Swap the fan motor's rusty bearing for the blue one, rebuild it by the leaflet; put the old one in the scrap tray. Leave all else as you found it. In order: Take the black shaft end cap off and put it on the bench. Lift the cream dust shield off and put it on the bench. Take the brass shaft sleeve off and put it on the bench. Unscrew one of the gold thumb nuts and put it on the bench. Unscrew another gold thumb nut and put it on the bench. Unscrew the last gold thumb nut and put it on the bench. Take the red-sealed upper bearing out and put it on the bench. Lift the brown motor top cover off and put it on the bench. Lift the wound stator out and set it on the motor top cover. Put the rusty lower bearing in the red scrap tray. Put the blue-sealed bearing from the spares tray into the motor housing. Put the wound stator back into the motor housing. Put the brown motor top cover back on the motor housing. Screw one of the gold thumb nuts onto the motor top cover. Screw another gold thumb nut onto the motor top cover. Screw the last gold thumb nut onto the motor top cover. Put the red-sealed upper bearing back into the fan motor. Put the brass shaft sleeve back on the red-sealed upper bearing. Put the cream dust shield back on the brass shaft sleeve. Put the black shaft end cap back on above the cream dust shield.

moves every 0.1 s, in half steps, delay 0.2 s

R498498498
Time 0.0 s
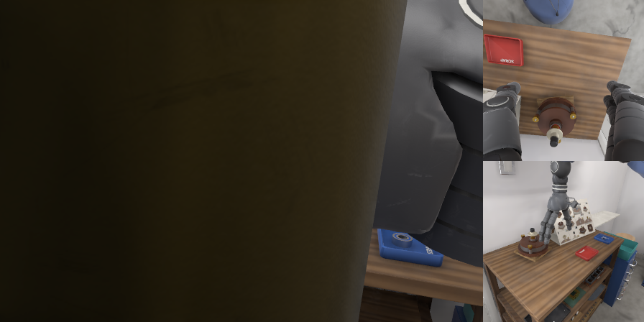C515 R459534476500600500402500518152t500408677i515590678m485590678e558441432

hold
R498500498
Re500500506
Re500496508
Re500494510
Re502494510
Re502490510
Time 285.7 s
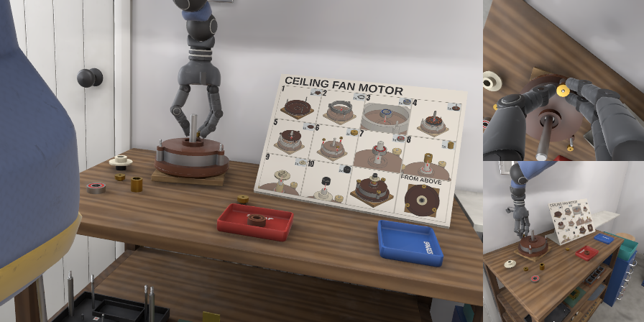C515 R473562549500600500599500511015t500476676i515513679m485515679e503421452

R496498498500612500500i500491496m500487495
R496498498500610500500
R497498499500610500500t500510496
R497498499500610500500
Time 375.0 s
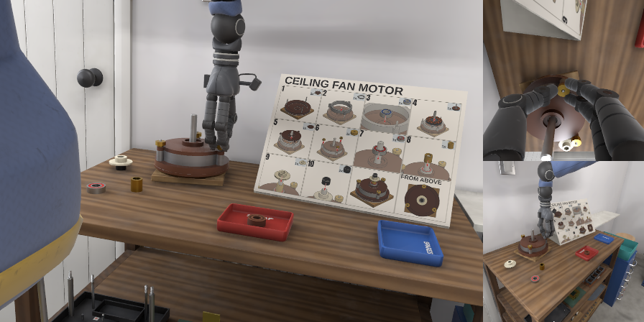C515 R491562517500600501452500412011t500478676i515512678m485512678e551434435

R500496500500600500500
R501496502500600500500e510532501
R501498502499600498500
R500496500499600498500
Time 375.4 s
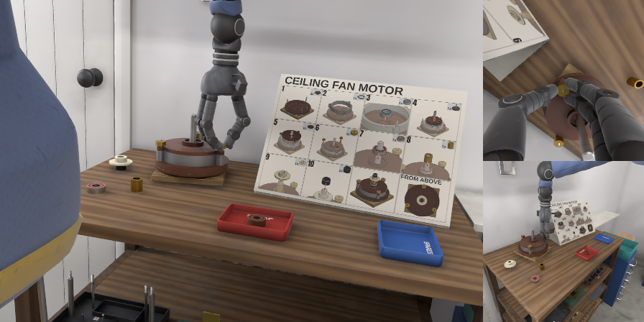C515 R491562517499600500409500459011t500478676i515512678m485512678e553440435

R500496500502600499500e510532501
R500498500502600499500
R500496500500598500500
R502496499500596500500e504528502
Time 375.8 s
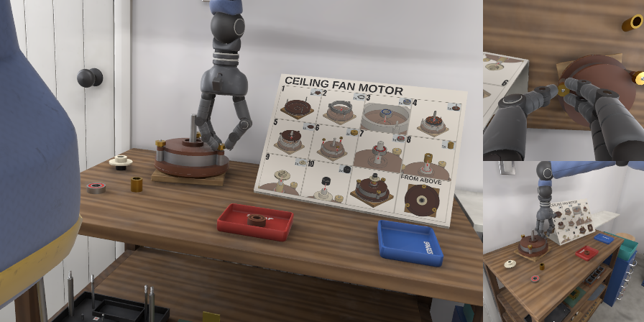C515 R491562517500600500406500533011t500478676i515512678m485512678e555446435

R502496499499594498500
R500496500500596500500
R499496498500594500500t500509497e506524499
R501496497500594500500t500505499i500496498m500495498
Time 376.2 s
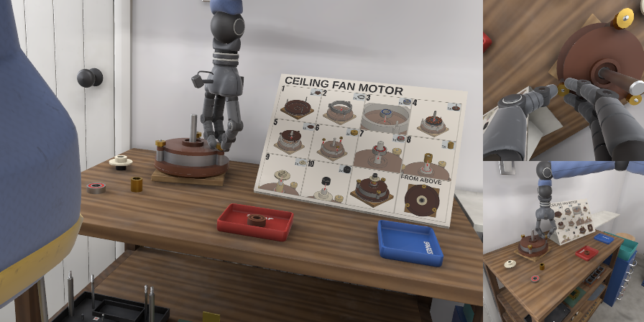C515 R491562517500600500452500588011t500478676i515511678m485511678e556452435

R499496498499594498500t500500499i500501500m500501500
R499498498499570498500t500499500i500502500m500502500e496508505
R498498497502504499500t500498500i500503500m500503500e492470502
R496496498502440499500t500497500i500504500m500504500e491458501
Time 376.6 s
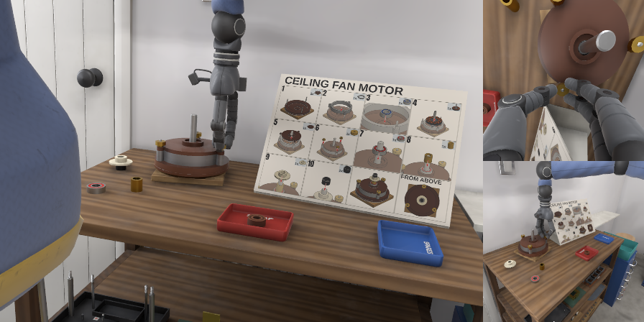C515 R491562517500600500529500596013t500476676i515512678m485512678e557456435

R498496497500412500500t500493500i500511500m500511500
R499498498500404500500t500496500i500511499e490480503
R498498501500404500500t500499500i500508500
R497496499500402500500t500504500e491474501
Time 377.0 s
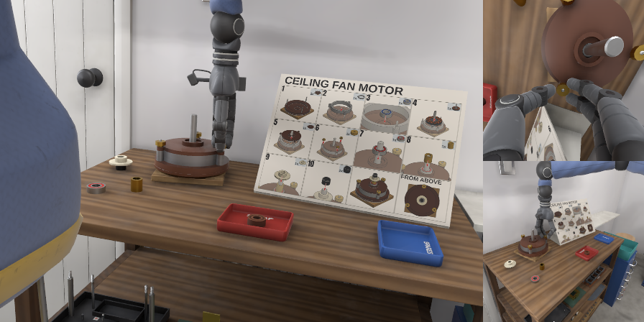C515 R491562517500600500486500599026t500471676i515519678m485519678e556448435

R496496498500402500500
R496496498500402500500
R496498498500402500500e486474504
R497496499500402500500
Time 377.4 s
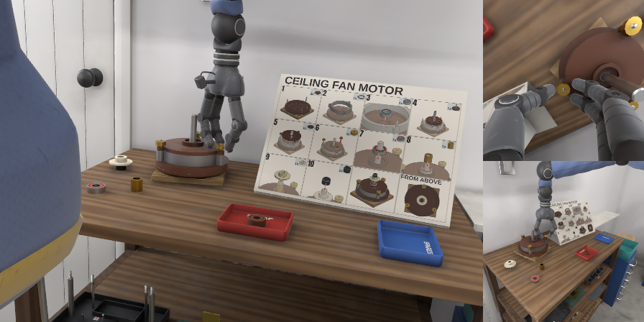C515 R491562517500600500428500569028t500473676i515525678m485524678e554444435

R499496498500404500500
R499496498500406500500
R499496498502410499500
R497498499502416499500
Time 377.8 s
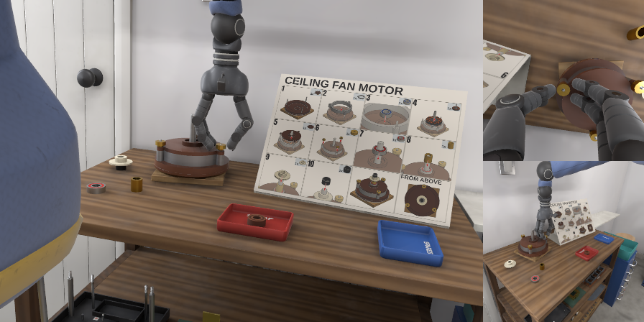C515 R491562517500600500400500492028t500474676i515525678m485524678e551436435

R496496498500412500500
R496496498500406500500
R499498498500404500500
R499496498500404500500e477470504
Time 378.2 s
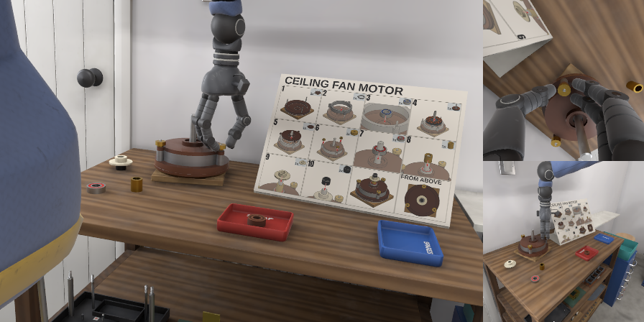C515 R491562517500600500428500431028t500474676i515525678m485524678e549431435

R499496498502402499500
R497496499502402499500
R496498498500404500500e473472505
R499496498500400500500
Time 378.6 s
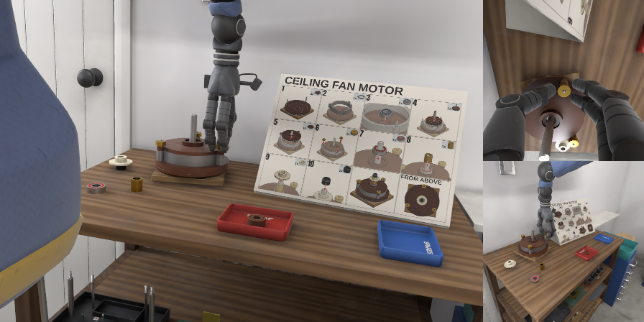C515 R491562517500600500494500400028t500474676i515525678m485524678e544424435

R499496498500400500500
R499496498500400500500e468470505
R499498498500398500500
R497496499502398499500t500504501i500494500m500494500
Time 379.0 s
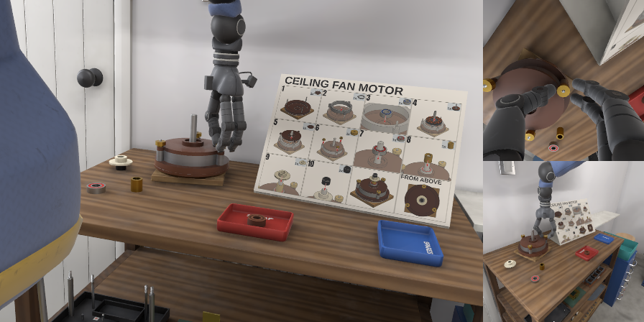C515 R491562517500600500564500424028t500474676i515525678m485524678e537415436

R499496498500398500500e461470505
R499496498500400500500t500505500i500494500
R496498498500402500500t500501500i500494500m500494500
R498496497500408500500t500501499i500494500m500494500e473484505
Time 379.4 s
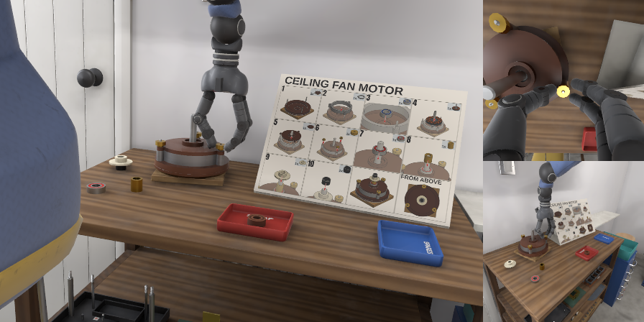C515 R491562518500600500600500492021t500477677i515520678m485520678e529407436

R501496497500438500500i500494500m500494500
Ri500494499m500499499
R497498499i500497499
R497498499500500500500t500506498i500497498m500496498
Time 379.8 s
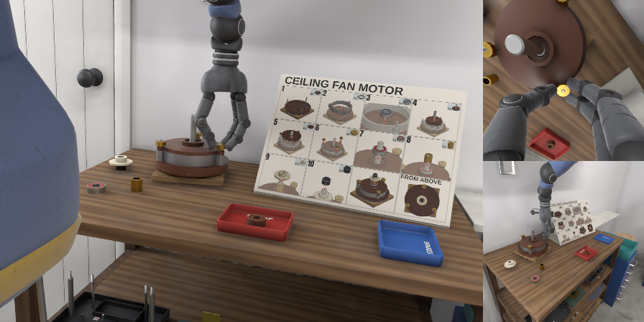C515 R491562517500600500589500546015t500476677i515514679m485514679e524404436

Rt500511496i500494497m500492497
R497496499500504500500t500509497i500495498m500493498
R497498499500534500500i500496499m500495499e530528503
R497498499502572499500t500509497i500495498m500494498
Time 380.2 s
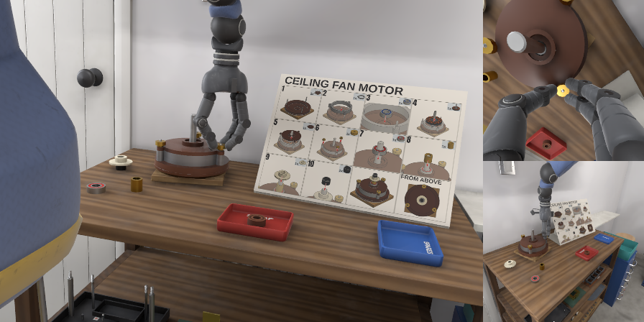C515 R491562517500600499589500545012t500478676i515512678m485513677e525404436

R499498498502596499500t500510497i500494498m500492498
R497498499500602500500t500511496i500494498m500492497
R497498499500602500500t500513495i500493497m500491496
R497498499500604500500m500490496
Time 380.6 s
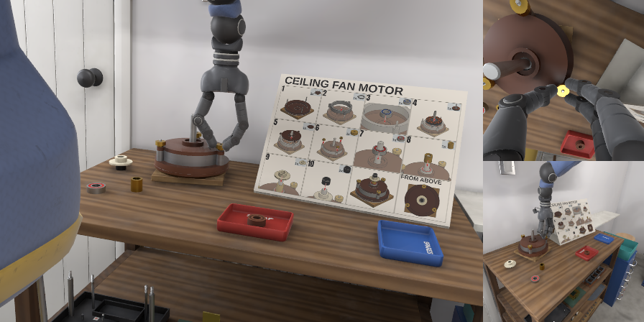C515 R491562517500600500598500482012t500478676i515512678m485513678e535412436

R497498499500604500500
R498498501500604500500
R498498501500602500500e523542503
R498498501500602500500
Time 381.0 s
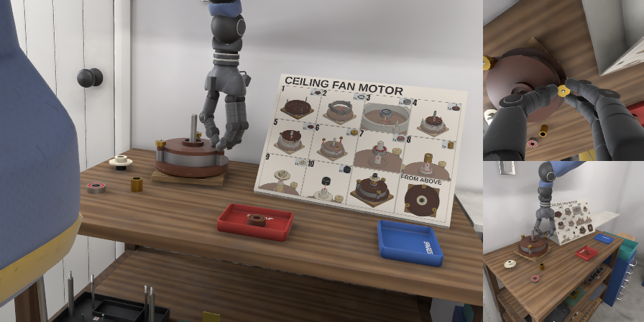C515 R491562517500600500565500424011t500479676i515512677m485513678e541419435

R498498501500600500500
R498498501500598500500e518538503
R497498499499600498500t500511496i500492497m500488495
R497498499499600498500
